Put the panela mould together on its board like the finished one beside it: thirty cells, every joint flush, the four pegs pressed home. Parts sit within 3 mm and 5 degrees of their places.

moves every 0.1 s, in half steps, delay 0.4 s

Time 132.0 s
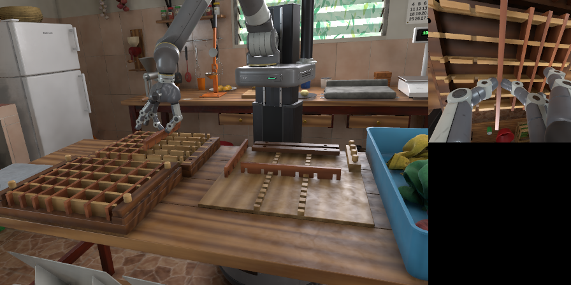C518 R448573536485599505406484530004t500485675i530596676m500512677r470595676e524430545

Ri500508496m500467481r500508496
Ri500514492r500514492
Ri500514492r500514492
Ri500513491r500513492
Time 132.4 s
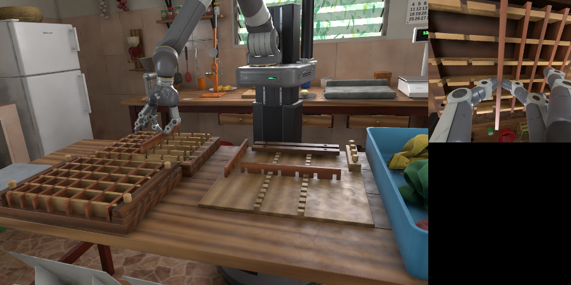C518 R447575537484599505406483531004t500485675i530596676m500512677r470595676e522432543

Ri500513491r500513491
Ri500513490r500512491
Ri500510492r500510492
Ri500507494
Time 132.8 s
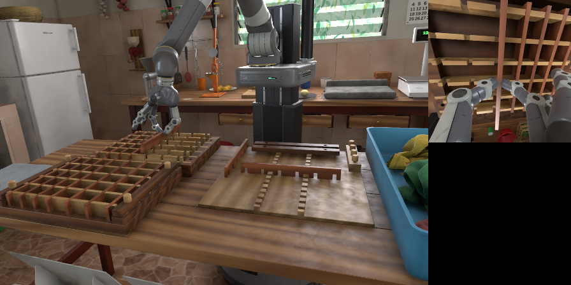C518 R447575537484599505406483531004t500485675i530609669m500512677r470608669e522432543

hold
hold
R500510500499500497500
R501520498
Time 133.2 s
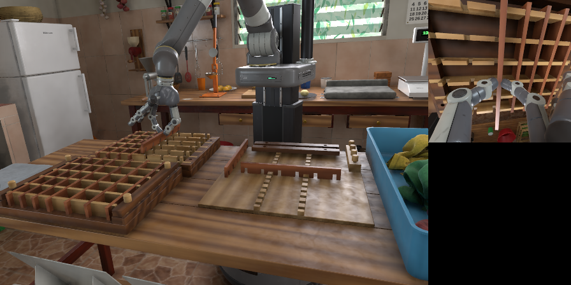C518 R447575537484599505406483531004t500485675i530623658m500512677r470622659e522432543

R498516496
R498506492
R498506492
R497502493
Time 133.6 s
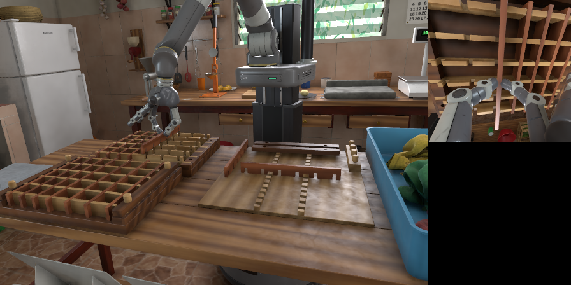C518 R447577537485599505406484531004t500485675i530626656m500512677r470623658e521433543

R498504499
R502510501
R502518501
R501520503
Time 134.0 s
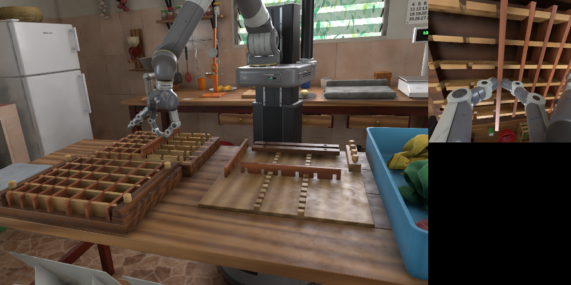C518 R446578535485599505406485531004t500485675i530626656m500512677r470623657e520434542

R503512499
R507504497
R509504497
R508506498498500499500
